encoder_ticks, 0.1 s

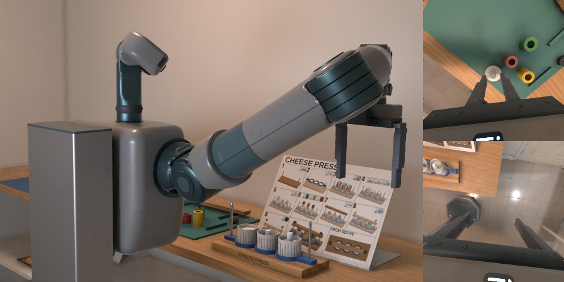R joints 17 118 4 120 -55 94 -152, 352 -482 330, 0 0 -100, 0 -100 0, 128. L joints 67 65 -63 119 -96 100 -76, 500 375 65, 0 0 -100, 79 -61 0, 40. Torso joints 705. Base. Camera -814 -1181 592, 69 71 -14, 72 -70 1
2240,3395,2094,3414,1420,3120,320,128,2805,2788,1333,3407,958,3182,1183,40,705,0,0,2048

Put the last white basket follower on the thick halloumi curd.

2241,3395,2093,3414,1420,3120,319,128,2777,2788,1322,3406,930,3154,1179,40,705,0,0,2048
